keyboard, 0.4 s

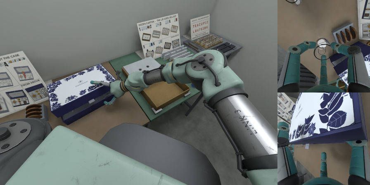R -192 509 382, -78 60 16, 58 80 -13, 116, tips 0 -99 138, 40 28 147, -44 26 147. L -579 437 140, -3 99 15, -58 -14 80, 44, tips 0 30 146, 27 -16 146, -25 -15 146. Base. Head 22 52. Camera 604, 0 79 61, 100 0 0

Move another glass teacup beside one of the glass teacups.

R> x1 L> a7 f70 s14 x15
